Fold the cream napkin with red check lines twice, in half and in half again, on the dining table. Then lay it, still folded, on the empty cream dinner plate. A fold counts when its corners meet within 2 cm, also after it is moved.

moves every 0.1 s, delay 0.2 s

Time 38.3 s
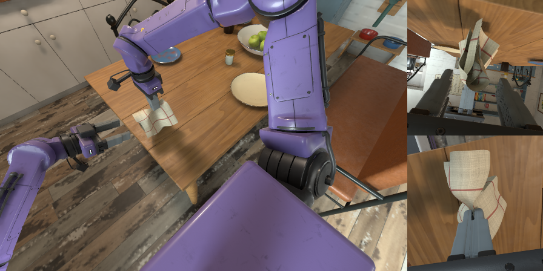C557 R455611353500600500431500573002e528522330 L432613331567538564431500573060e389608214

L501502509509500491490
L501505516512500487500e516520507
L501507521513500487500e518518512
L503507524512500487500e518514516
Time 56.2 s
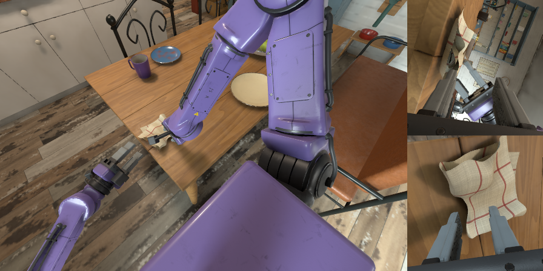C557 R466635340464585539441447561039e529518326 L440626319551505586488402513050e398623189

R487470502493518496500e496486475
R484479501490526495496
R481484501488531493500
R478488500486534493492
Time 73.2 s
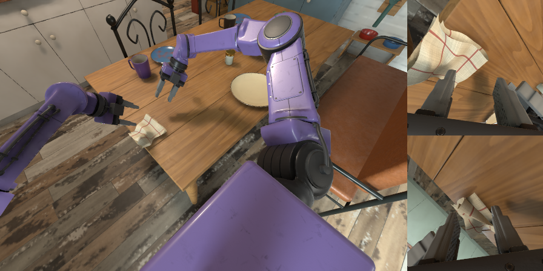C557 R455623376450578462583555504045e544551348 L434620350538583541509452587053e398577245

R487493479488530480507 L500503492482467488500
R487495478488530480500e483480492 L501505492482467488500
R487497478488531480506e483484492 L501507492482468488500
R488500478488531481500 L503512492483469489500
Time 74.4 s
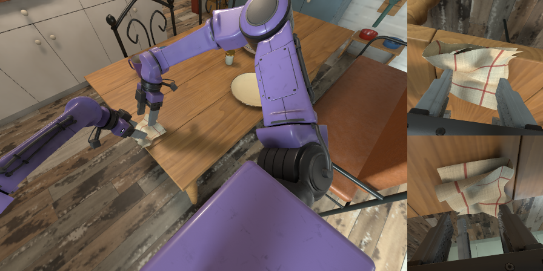C557 R442628351467589469569500427065e531539343 L436635343533589532431500573061e398573245

R506521503 L500517499
R507519504 L500511500500500500497
R508519505
R507517506
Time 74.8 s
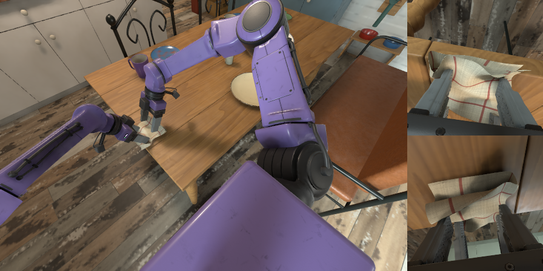C557 R443636350467589469569500427065e530543345 L436641343533589532431500573061e398576245

R506515506
R504510505
hold
R501503501
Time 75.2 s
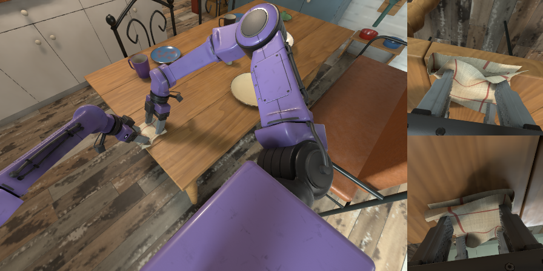C557 R446641352467589469569500428065e530546346 L436641343534589532431500573058e398577245

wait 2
R503503502500500499503
R505502504500500499505
R507502506
R507502507500500500503
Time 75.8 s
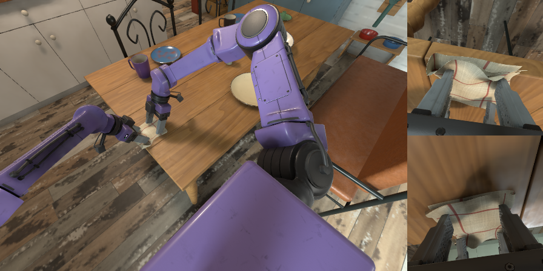C556 R446641353467589469569500427067e530547347 L436641343534589532431500573058e398577246

R507502507
R507502506
R508502506
R507502506
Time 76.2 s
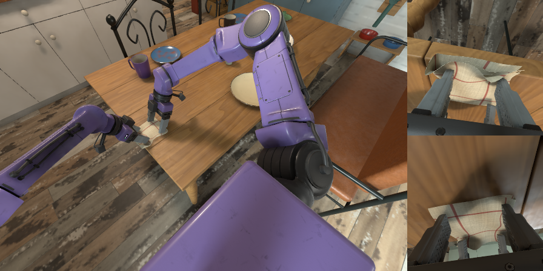C556 R448641354467589469569500427072e532547347 L436641343534589532431500573058e398577246

R505502505
R503502503500500499503
R501502501500500499503
hold
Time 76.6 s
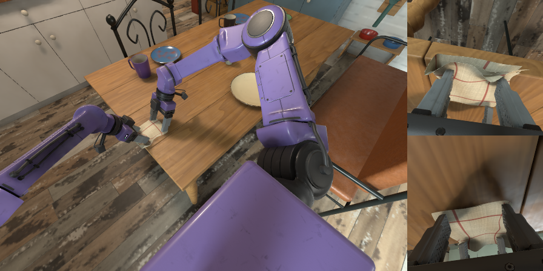C556 R450641356466589469569500427072e534547347 L436641343534589532431500573058e398577246

R501502501501500500497
hold
hold
hold
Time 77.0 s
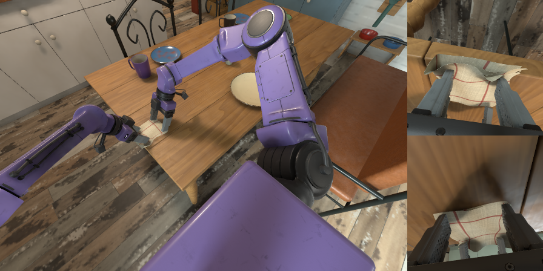C556 R450641356467589469569500427072e534547347 L436641343534589532431500573058e398577246

hold
L498490497
R500500501500499500500 L497478494501500501500
R499491500501497500500 L494469491509504503500
R497482500502494500497 L493469488519509506495e473489468
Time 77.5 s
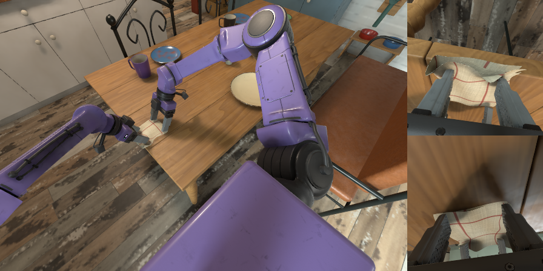C557 R451641356467589469568500427072e534547347 L436640342533589532431500573058e398576245

R495477499506483500500 L492474485527513508500e468498457
R493480498510473500500e493494497 L492478483531515509496e469506451
R492485498512465500497e478490494 L493483481533515510500e473513449
R492490499513463499494 L493487480533515510495e477518448
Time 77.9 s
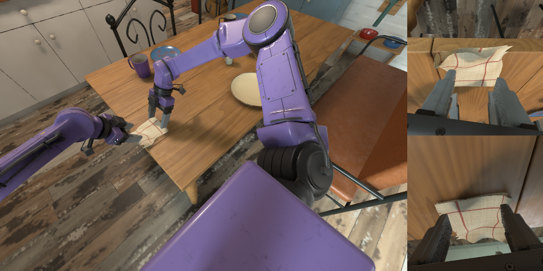C557 R450636356470590468577503436069e534545346 L433630338531582548440478577048e390572235

R491493500513462499500 L494491479533515510500e482522449
R489494500513462499497 L494494479533516510495e487526450
R488497500513462500500 L496498479533516510500
R489500501512464500500 L497501481532516509495
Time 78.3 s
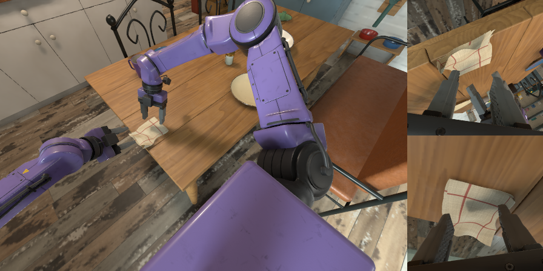C557 R447633356485595473597509477060e526542344 L431626331534562571459442570038e381577218

R490503500511469500500 L499503484528513508500e499522469
R492503500509474500500 L499503489524510507500e505536473
R493503501508477500500 L501504492520508506500
R493504501508477500497 L501505493520509506500
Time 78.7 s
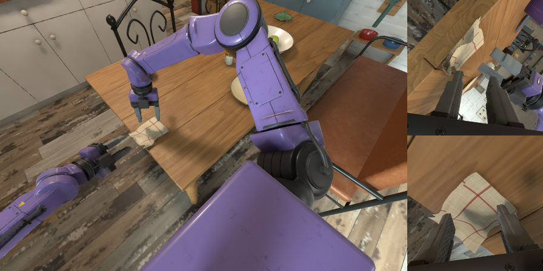C557 R443633356494598482598509520060e518542341 L430626325542537583477416549034e379585203

R492506501509475500497 L502507493522510507500
R491508501509473500500 L503509494524511507500
R491511501509474500500 L503511496523510506500
R491514501508477500500 L505513499519508505500
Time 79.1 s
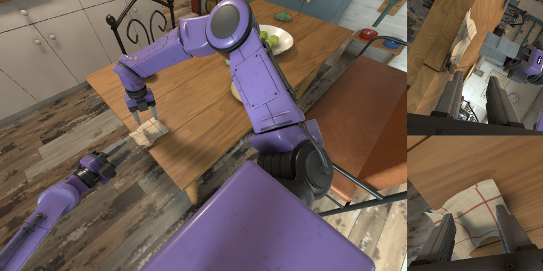C557 R440634356499600491588505548057e514542340 L430627322550520584488405529034e385606195

R492517500505485500500 L505511501512505503500
R493517500 L503506501506502502500
R496517500 L501502501
R498515500
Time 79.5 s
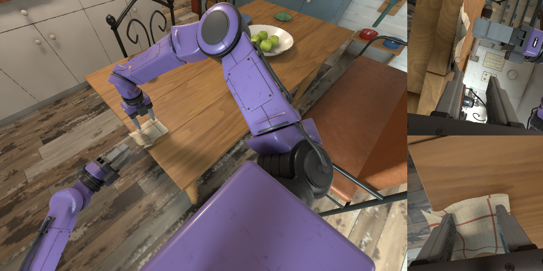C557 R437639356500600500573500568057e509543338 L432631322557506582495401510034e398624192

R499511499
hold
hold
R500504500500500500500
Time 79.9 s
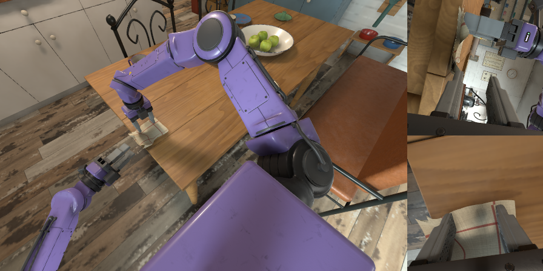C557 R436643357500600500573500569057e507547339 L432632322556505582496401509034e399625193

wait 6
L502497498492499491500
L506493496484499482503
L509490496474497475500
L511489497469496473500
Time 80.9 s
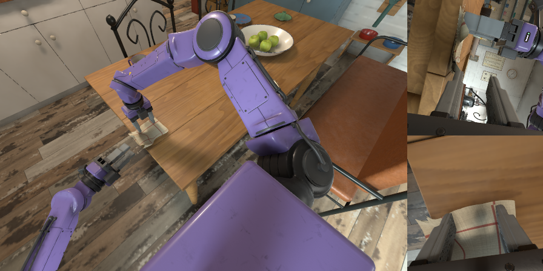C557 R436643357500600500573500569057e507547339 L432631322556506582494401511034e398624193

L511490499465494475500
L511491500464492478503e462428522
L509492502466490482500e468419529
L508493504469490486500
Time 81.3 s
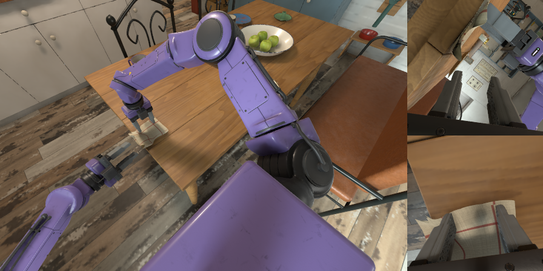C556 R436643357500600500573500569057e507547339 L436628321556517581464417542037e387610195

L507494505472490488500
L507496505476489492500
L505497504480488495500
L501498504484487499500
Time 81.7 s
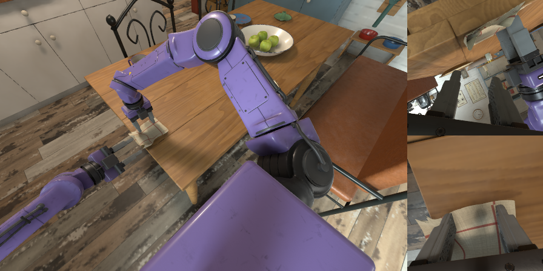C556 R436643357500600500573500569057e507547339 L440625322552536577445446563040e378581206

L499499504485486500500
L500498506485485500503
L504498508481478500500
L506498510479473501500e594428541
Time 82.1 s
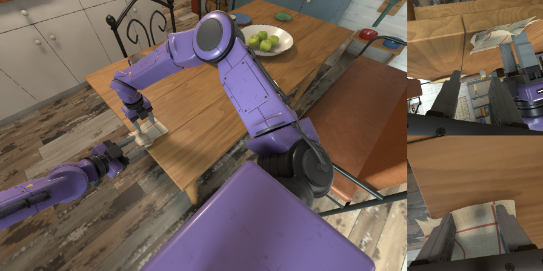C557 R436643357500600500573500569057e507547339 L442624323543550575433462564040e387546222

L504499508484478502500e573452528
L502499505492488502500e531483510
Le498502499
Le486507496
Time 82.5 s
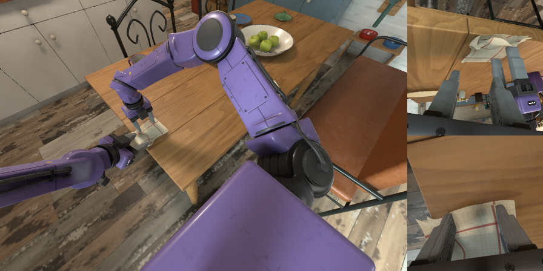C557 R436643357500600500572500569057e506547339 L443623326522567571417475550043e413523234

L500501500e483509496
Le483510496
Le483511495
Le482512495
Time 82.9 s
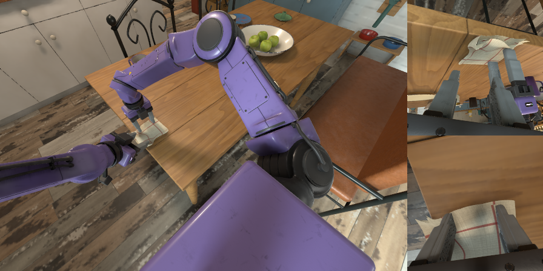C556 R436643357500600500573500569057e507546339 L443623326520568570416475548043e412524234

Le482513494
L500500501499499500500e483513495
L502501504495491500500e512495507
L505500509489479501500e558471522
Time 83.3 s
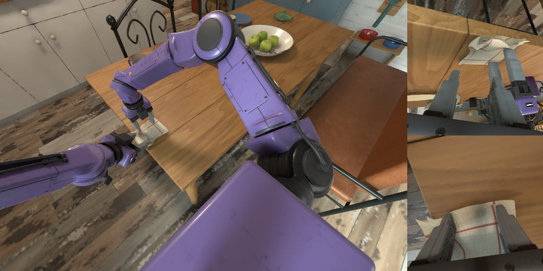C556 R436643357500600500573500569057e507547339 L443623326520568570416475548043e406528232

L508501512485471501503e592461530
L508500515486467500500e592471527
L507502514488467499500e559492522
L504502509492476498500e513508515
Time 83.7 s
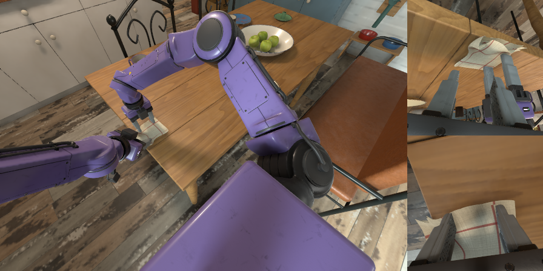C556 R436643357500600500573500569057e507546339 L445623328507575566408479534046e419522238

L503503503495487498500e477517508
Le458521502
Le454526500
Le454529499
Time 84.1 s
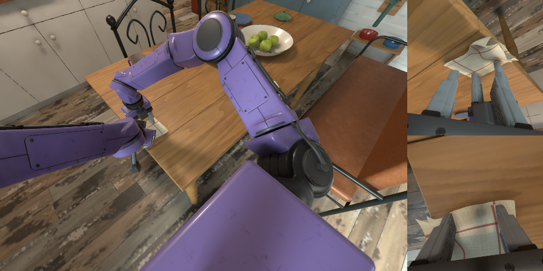C557 R436643357500600500572500569057e506547339 L447623332489582556402482507046e430522243

L500501503500494500500e467529504
L502504509499480498500
L506507515499467496503
L508511519501459493500
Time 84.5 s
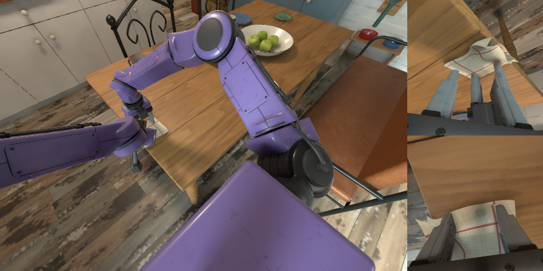C556 R436643357500600500572500569057e507546339 L447623332488582555402482505046e415531244

L509514520503458491500
L507519520506462489500
L506523520507471490500e514531521
L504523517505483494500e503533516
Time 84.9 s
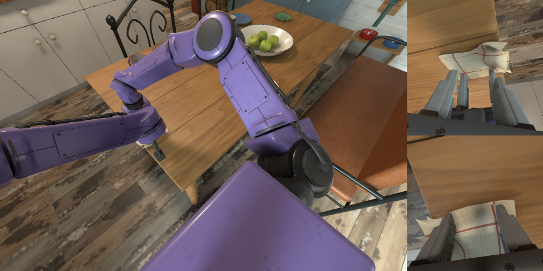C557 R436643357500600500572500569057e506547339 L449627337471584546408489462049e423538253

L502522513e497532512
L500521510e494528507
L500521508e495527506
L499520507e496524505
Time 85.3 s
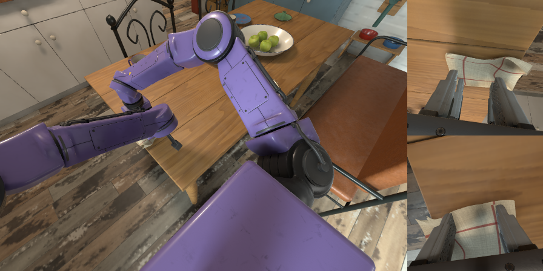C557 R436643357500600500573500569057e507547339 L451634343467584543421500439049e427549259

L500517504e497518503
L502510500
L505505496
L507503494
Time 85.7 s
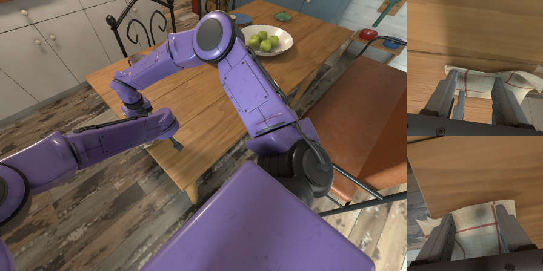C557 R436643357500600500573500569057e507547339 L451641345467584543421500439049e425557261

L509503493
L509503493
L509503493
L509503492
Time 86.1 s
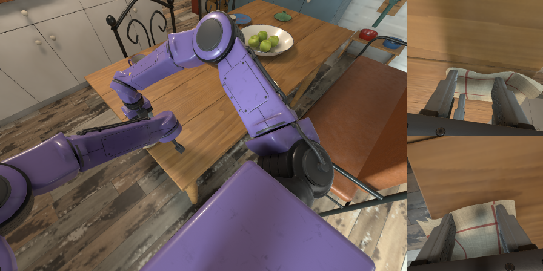C556 R436643357500600500573500569057e507547339 L453642344466584543421500439049e426557262

L508503493
hold
L503502497
hold
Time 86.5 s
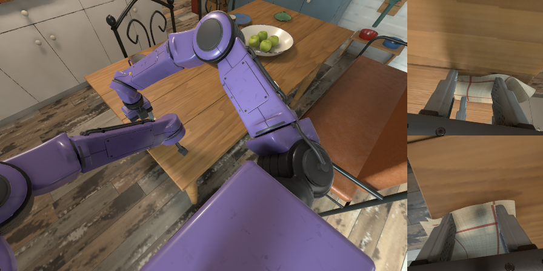C556 R436643357500600500573500569057e507547339 L455642342466583544421499439049e426556262

hold
hold
hold
hold
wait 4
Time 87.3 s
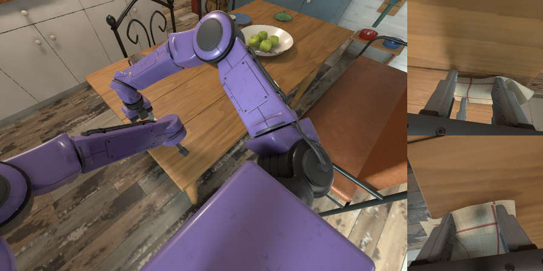C556 R436643357500600500573500569057e507547339 L456642341466584543421500439049e426556262

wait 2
L499495501
L497490504499500500500
L493489509498500502500
L490495513e502506502
R501505500 L491505512498500502500e499516503
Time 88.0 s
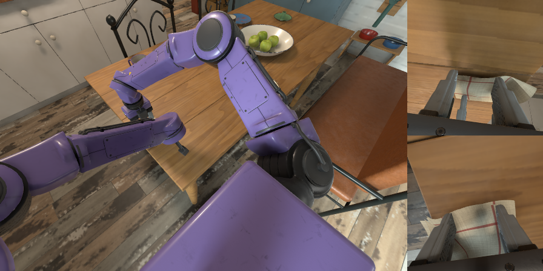C556 R436643357500600500573500569057e507547339 L455640342466584543421499439049e426555261

L493512508
L498511503
L501506500
L503502498
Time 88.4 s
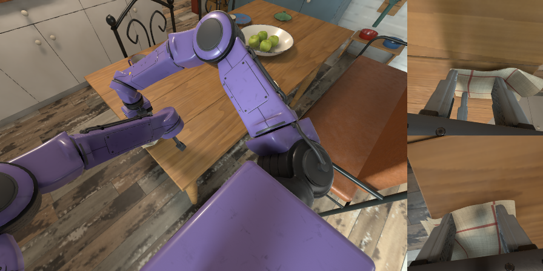C557 R436643357500600500572500569057e507547339 L453641345464584541421496439049e426559262

L504502498
L504502498
L504502497
L504502497
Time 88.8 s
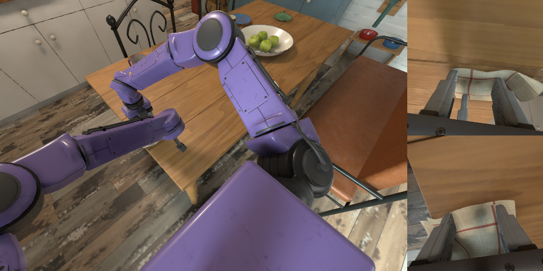C556 R436643357500600500572500569057e507547339 L454641345464584541421496439048e427560262

L504502497
L504502497
L505503497e498505500
L505503497e497507500
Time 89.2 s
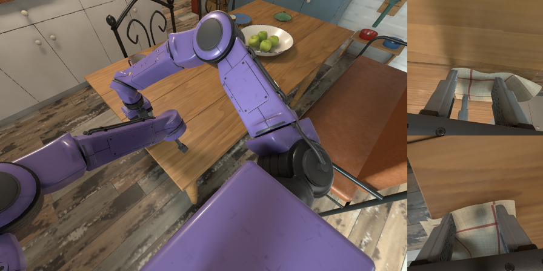C556 R436643357500600500572500569057e507547339 L455641344464584542421496439048e427559262

L505502497e496508500
L505502497
L505502497
hold
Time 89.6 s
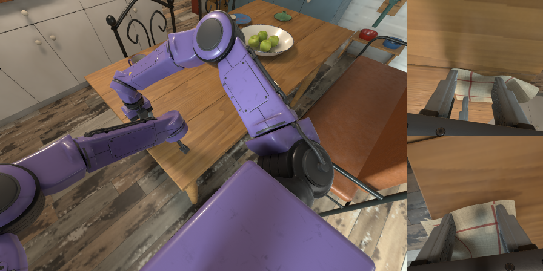C556 R436643357500600500572500569057e507547339 L456641343464584542421496439048e426561262

hold
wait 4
L502502498
L504502497
L505502497
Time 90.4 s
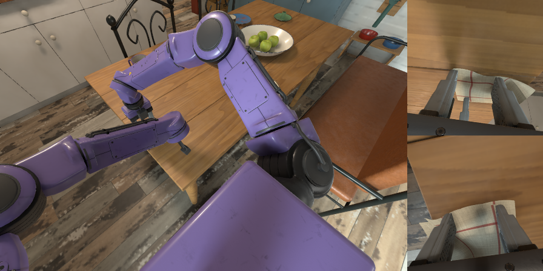C556 R436643357500600500572500569057e507547339 L457641343464584542421496439048e426561262

L505502497
L505502497
L506502497
L506502497
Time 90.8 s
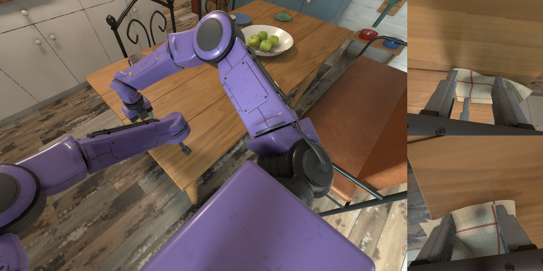C556 R436643357500600500572500569057e507547339 L458641342464584542421496439048e426561263

L506502497
hold
L503502499499501500500
hold
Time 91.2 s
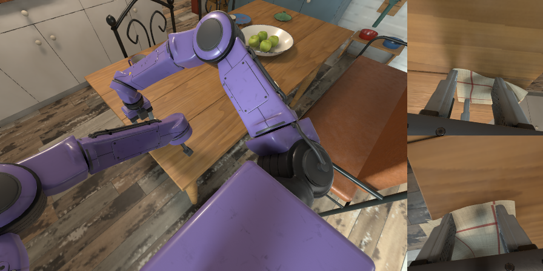C556 R436643357500600500573500569057e507547339 L459641341464583541421496439048e427561263

hold
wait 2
L501491497
L498480493499501499496
L489467487500500499500
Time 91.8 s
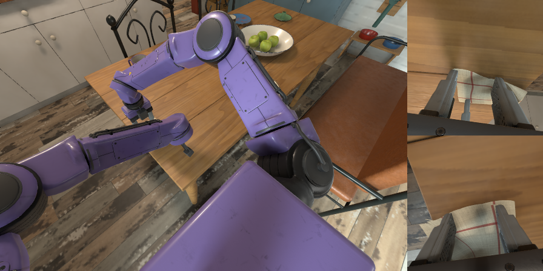C556 R436643357500600500573500569057e507547339 L459641341464583541421496439048e427561263

L479463481500500499496
L469463474
L461465469500500500497
L455470465
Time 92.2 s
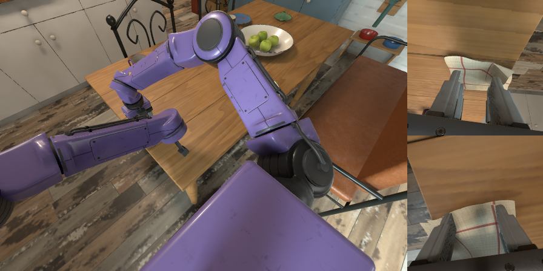C556 R436643357500600500572500569057e507547339 L455631336465584542420497439040e421553259

L452474464500499499500
L450478463
L448481463500500499495e459488448
L447483463e462492445
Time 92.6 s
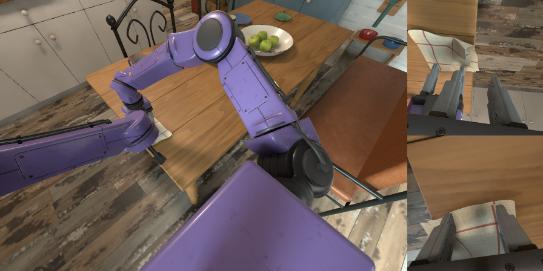C556 R436643357500600500572500569057e507547339 L440620324465584542421498439037e407543246

L446486463
L446487464500499500500
L446489464500499500497
L445490464
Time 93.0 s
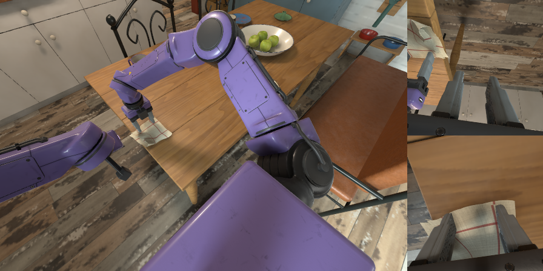C556 R436643357500600500573500569057e507546339 L422613311466584543420499440032e393540228

L445491464
L445493464500500499500
L445494464e489517437
L444495464e493520439
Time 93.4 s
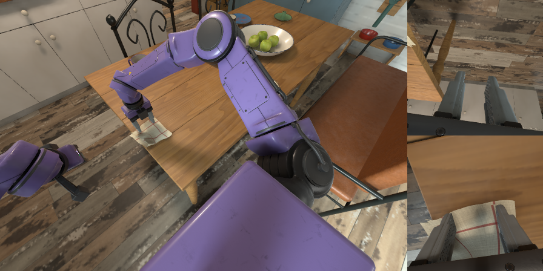C556 R436643357500600500573500569057e507546339 L403610298466584543420499439029e385540206

L444496465e497522443
L444497467
L445498468
L451499472
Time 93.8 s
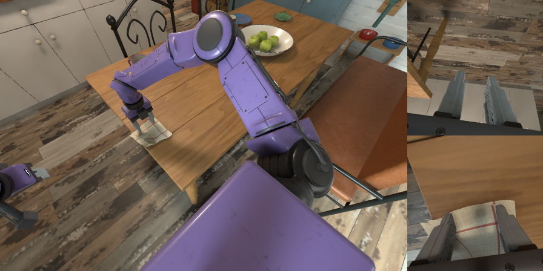C556 R436643357500600500572500569057e507547339 L384608286467584544420500440029e382546184

L459500477
L474500486
L487500493
L496500499
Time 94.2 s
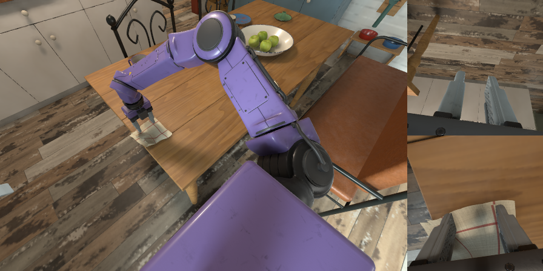C556 R436643357500600500572500569057e507547339 L367607276467584544420500440029e384553170

hold
hold
hold
L511500509
L523500518500500500497
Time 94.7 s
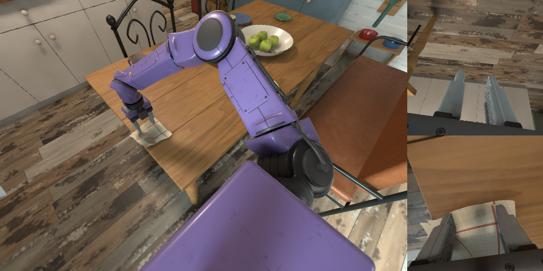C556 R436643357500600500573500569057e507547339 L365607275467584543420500439029e384554168

L536501529
L543502535500500500496
L547503539e496480549
L549503540e498482553
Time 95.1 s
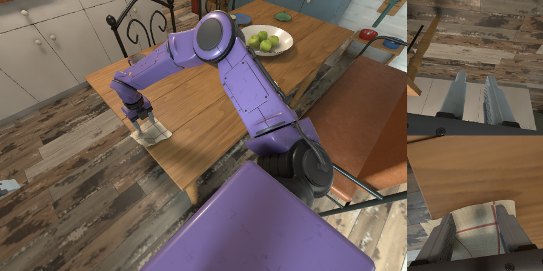C556 R436643357500600500572500569057e507547339 L374607282467584543421500439023e383551174

L549504541
L549505542500500499496
L548506542
L548507542
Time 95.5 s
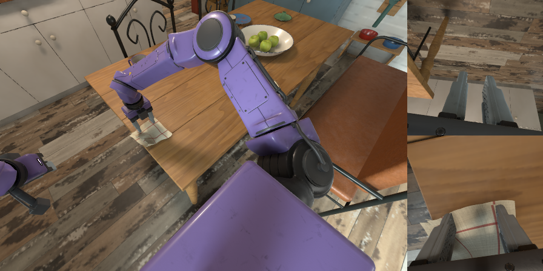C556 R436643357500600500572500569057e507547339 L391608295466584543421499439019e382544192

L548508542
L547509543501501500496
L547511543e522504556
L546512543501500500497e525508555
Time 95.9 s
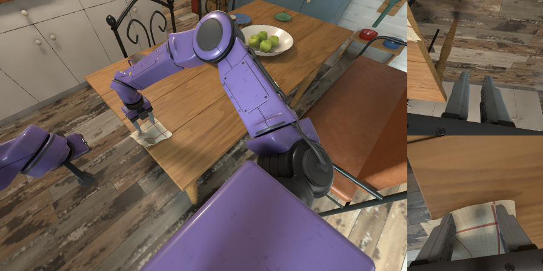C556 R436643357500600500573500569057e507547339 L408611309467584542421500439015e387540213

L545515543
L544517543
L542521542
L540525540
